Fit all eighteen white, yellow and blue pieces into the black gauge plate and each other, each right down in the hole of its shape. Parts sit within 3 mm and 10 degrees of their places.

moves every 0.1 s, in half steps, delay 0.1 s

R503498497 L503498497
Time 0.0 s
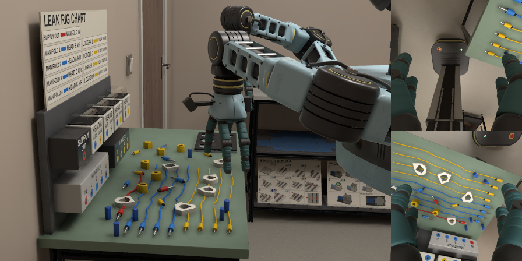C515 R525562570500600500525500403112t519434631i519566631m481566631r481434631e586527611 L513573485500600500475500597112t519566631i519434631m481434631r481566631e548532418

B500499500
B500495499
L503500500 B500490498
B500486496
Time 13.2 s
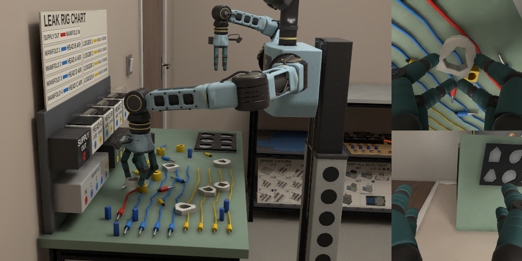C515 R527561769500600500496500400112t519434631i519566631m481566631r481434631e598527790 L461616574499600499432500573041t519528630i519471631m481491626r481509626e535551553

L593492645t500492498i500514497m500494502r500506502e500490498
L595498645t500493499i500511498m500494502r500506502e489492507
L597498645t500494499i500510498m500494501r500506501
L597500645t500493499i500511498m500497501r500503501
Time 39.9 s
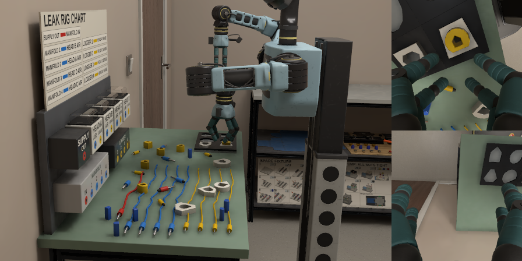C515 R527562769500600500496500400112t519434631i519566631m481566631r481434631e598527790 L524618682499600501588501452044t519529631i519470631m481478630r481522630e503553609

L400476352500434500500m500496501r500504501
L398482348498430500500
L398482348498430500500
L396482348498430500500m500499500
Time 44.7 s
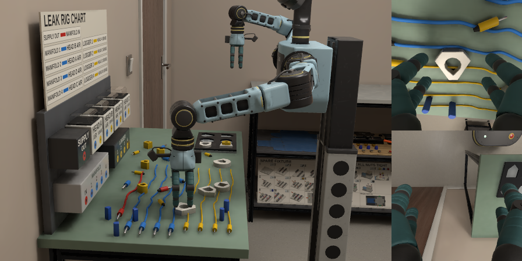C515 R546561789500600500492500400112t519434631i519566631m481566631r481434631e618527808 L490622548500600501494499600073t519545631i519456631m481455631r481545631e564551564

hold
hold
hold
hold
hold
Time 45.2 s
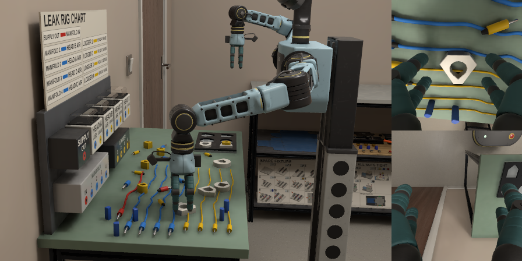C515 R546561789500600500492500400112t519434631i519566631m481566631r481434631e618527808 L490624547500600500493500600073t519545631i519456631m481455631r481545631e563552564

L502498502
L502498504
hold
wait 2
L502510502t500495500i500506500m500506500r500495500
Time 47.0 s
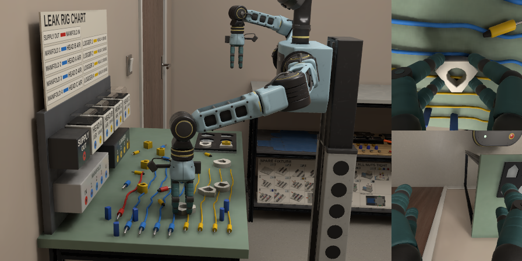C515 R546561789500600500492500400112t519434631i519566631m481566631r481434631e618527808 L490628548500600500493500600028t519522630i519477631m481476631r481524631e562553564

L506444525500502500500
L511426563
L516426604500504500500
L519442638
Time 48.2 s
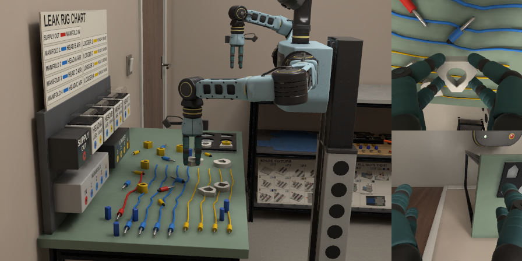C515 R546561789500600500492500400112t519434631i519566631m481566631r481434631e618527808 L497614608500600499498501600028t519521630i519478631m481476631r481524631e561550565

L526498673502504500500
L526498673502506500500e398500564
L528498673
L528500671502504498500
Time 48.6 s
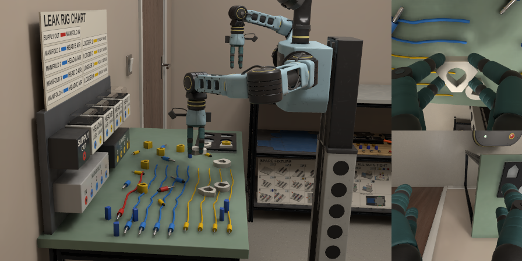C515 R546561789500600500492500400112t519434631i519566631m481566631r481434631e618527808 L500614636500600499501501600028t519521630i519478631m481476631r481524631e546551572

L526500671502504498500
L526500671502504500500
L526498673502504500500
L528498673502504500500e430506643
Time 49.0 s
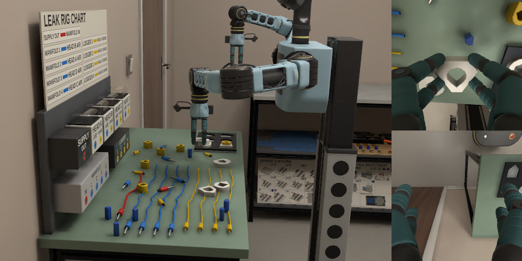C515 R546561789500600500492500400112t519434631i519566631m481566631r481434631e618527808 L504614665500600499503501600028t519521630i519478631m481476631r481524631e528552590

L528498671502504500500e443502652
L528498671504504502500
L526500671504504502500
L526500671504504502500
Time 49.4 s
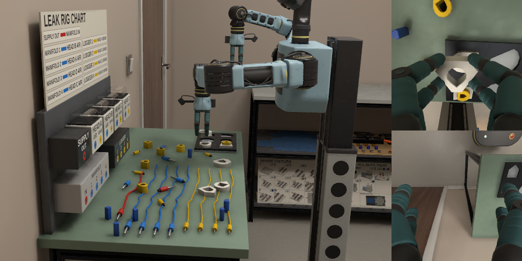C515 R546562789500600500492500400112t519434631i519566631m481566631r481434631e618527808 L507614693500600499505501600028t519521630i519478631m481476631r481524631e517552615

L526506669502504500500
L527516661502504500500
L524528644
L519540612504504502500
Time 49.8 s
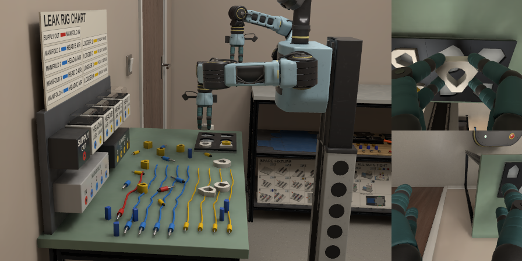C515 R546562789500600500492500400112t519434631i519566631m481566631r481434631e618527808 L510615721501600499508501600028t519521630i519478631m481476631r481524631e517554642

L514542575
L509532539
hold
hold
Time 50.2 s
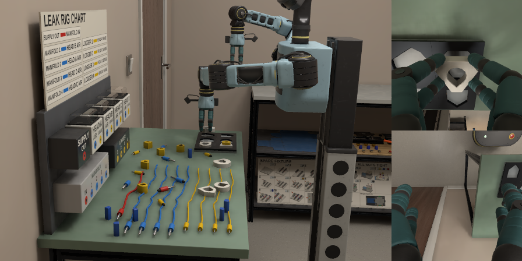C515 R547562789500600500492500400112t519434631i519566631m481566631r481434631e618527808 L512621733501600499509501600028t519521630i519478631m481476631r481524631e522557658

hold
hold
hold
hold
hold
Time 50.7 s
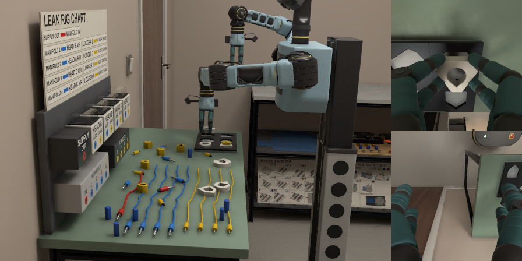C515 R547562789500600500492500400112t519434631i519566631m481566631r481434631e618527808 L512622734500600500509500600028t519521630i519478631m481476631r481524631e523558658

L502500496i501521492m501523492
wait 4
L502502496
L500506496
L500508496
L500510498
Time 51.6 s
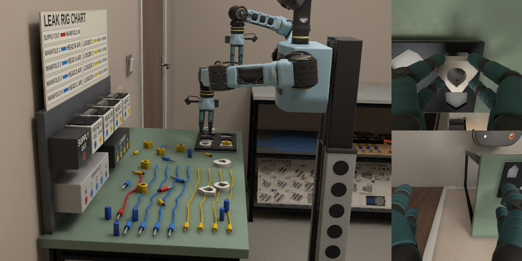C515 R547562789500600500492500400112t519434631i519566631m481566631r481434631e618527808 L512623734500600500509500600028t519522630i519478631m481476631r481524631e522558658

L502508498
L502508498
L502508498t499488497i501521492m501523491r501478492
L502508498
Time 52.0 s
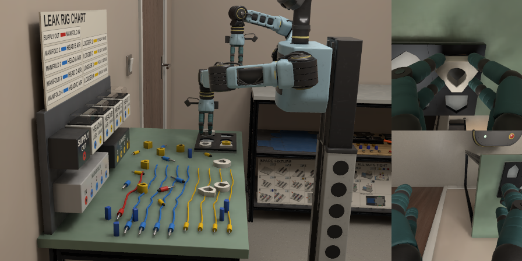C515 R547562789500600500492500400112t519434631i519566631m481566631r481434631e618527808 L512624734500600500509500600028t519522630i519478631m481476631r481524631e523559658

hold
Li501521492m501522491r501478492
Li501521492m501522492r501478492
L502500496
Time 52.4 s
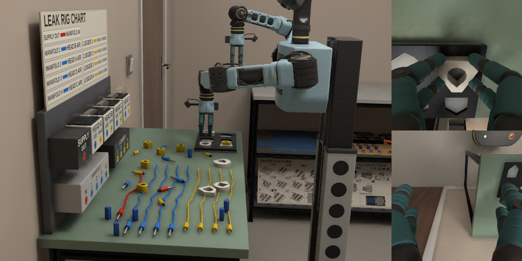C515 R547562789500600500492500400112t519434631i519566631m481566631r481434631e618527808 L512626734500600500509500600028t519522631i519478631m481476631r481524631e523559658

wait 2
L502500498t500494499i501511497m501512497r501489497
Lt500499500i500499500m500499500r500499500
Lt500502500i500498500m500498500r500502500
L500494496t500504500i500496500m500496500r500504500
L501472484t500511500i500490500m500490500r500510500
L501448464500498500500t499525499i500477499m500477499r500524499
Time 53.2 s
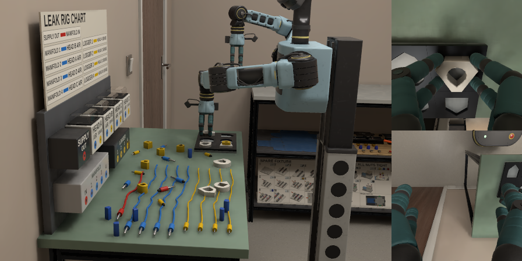C515 R547562789500600500492500400112t519434631i519566631m481566631r481434631e618527808 L512625733500600500509500600035t519526631i519474631m481473631r481528631e523559658

L499442420500492500500t499519500i500481500m500483500r500518500
L496448375500486500500t500510500i500488500r500510500
L495466341500480500500r500502500
L497480323498478498500
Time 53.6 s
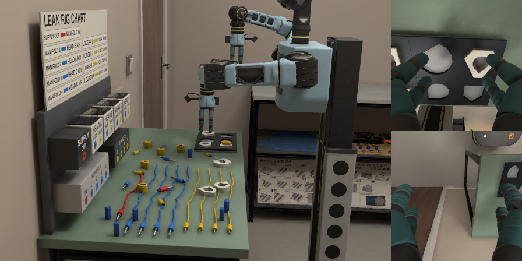C515 R547562789500600500492500400112t519434631i519566631m481566631r481434631e618527808 L512617720499600501504499600074t519546631i519455631m481455631r481546631e518555646

L497490319498476498500
L497496319496476498500
L497498319496476498500
L499500319496476498500
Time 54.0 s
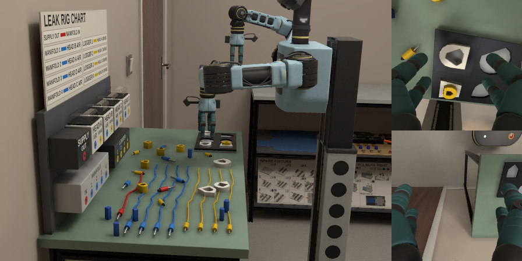C515 R546562789500600500492500400112t519434631i519566631m481566631r481434631e618527808 L511615690499600501491499600075t519545631i519455631m481455631r481546631e517553617

L497500317498476498500
L497500317498476498500
L497500317498476498500
L499500319496476498500
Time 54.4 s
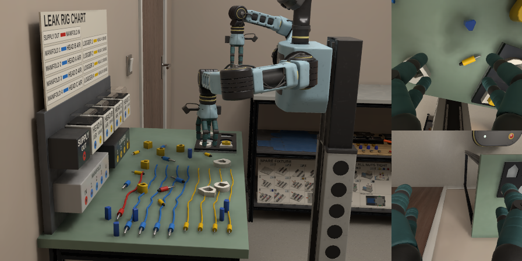C515 R546561789500600500492500400112t519434631i519566631m481566631r481434631e618527808 L510615661499600502477498597075t519545631i519455631m481454631r481546631e528552589

L499500319496476498500
L497500319496476498500
L497500319498476498500
L497500317498476500500
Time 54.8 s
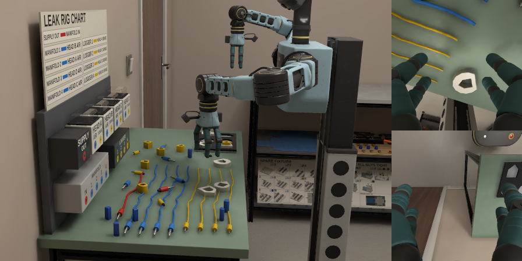C515 R547561789500600500492500400112t519434631i519566631m481566631r481434631e618527808 L509615631500600501464499593075t519545631i519455631m481454631r481546631e550551570

L497502317498476500500
L497506319498476500500
L498516327498478500500
L497528341496480500500
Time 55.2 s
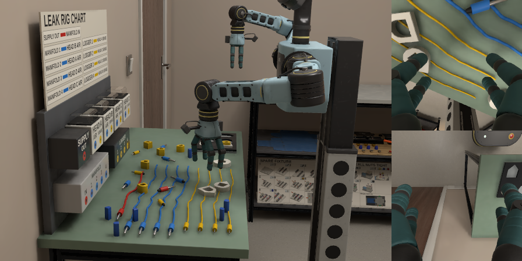C515 R547561789500600500492500400112t519434631i519566631m481566631r481434631e618527808 L509616601500600502452499588075t519545631i519455631m481454631r481546631e571550562

L498538375496486500500
L501542414
L502532450498496502500
L502518476
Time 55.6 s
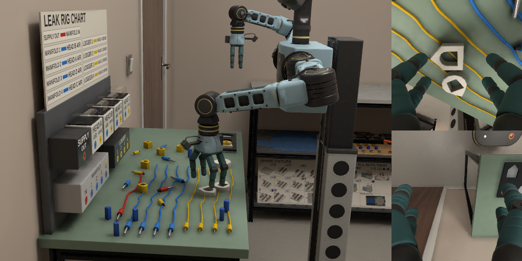C515 R546561789500600500492500400112t519434631i519566631m481566631r481434631e618527808 L508622582501600501445500584075t519545631i519455631m481454631r481546631e579549561

hold
hold
hold
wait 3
L502498502
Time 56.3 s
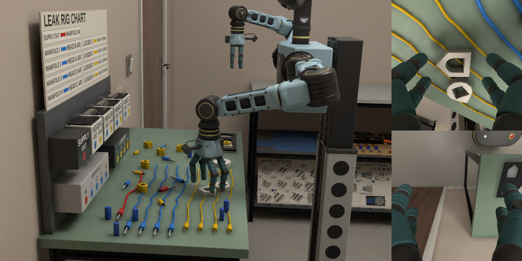C515 R546561789500600500492500400112t519434631i519566631m481566631r481434631e618527808 L508623580500600500445500583075t519545631i519455631m481454631r481546631e580549561

hold
hold
L500500502
hold
hold
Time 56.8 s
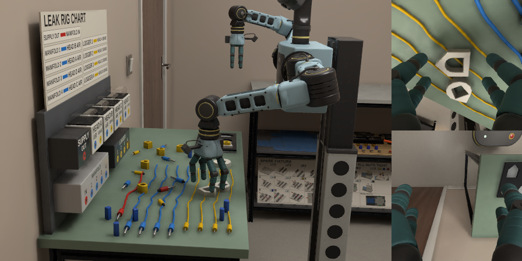C515 R547561789500600500492500400112t519434631i519566631m481566631r481434631e618527808 L508623580500600500445500583075t519545631i519455631m481454631r481546631e580549561

hold
L504510500t500489500i500512500m500512500r500489500
L504520500
L504526500t500489500i500511500m500512500r500489500
L502524502500500500500t500488500i500512500m500512500r500488500
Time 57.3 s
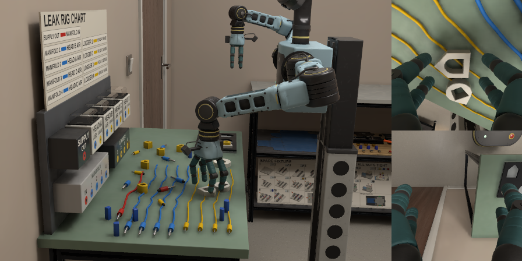C515 R547561789500600500492500400112t519434631i519566631m481566631r481434631e618527808 L508625580500600500445500583059t519537631i519462631m481462631r481539632e579549561

L504516500t500488500i500512500m500512500r500488500
L502508500t500492500i500508500m500508500
L502502500t500495498i500508498m500508498r500492498
Lt500491497i500514496m500514496r500486496
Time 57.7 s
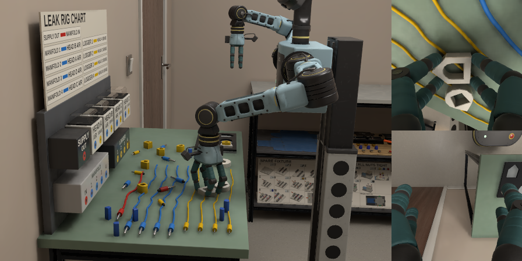C515 R546561789500600500492500400112t519434631i519566631m481566631r481434631e618527808 L508628580500600500445500583036t519525632i519474632m481474631r481527632e579549561

Lt500486495i500522492m500522492r500479492
L502500500i500521493m500521493
Lr500480493
L502494502
L502470504r500481494
L503442514500498500500
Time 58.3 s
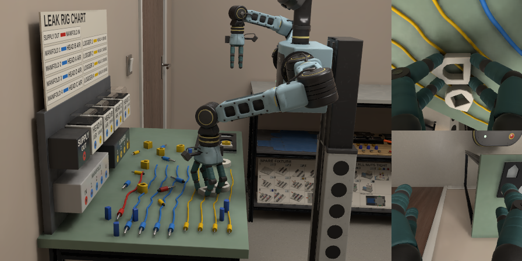C515 R546561789500600500492500400112t519434631i519566631m481566631r481434631e618527808 L508628580500600500445500583032t519524630i519475631m481475631r481525631e578550561

L510424549500492500500
L517420590500484500500
L524442626500478498500
L528468651500474498500
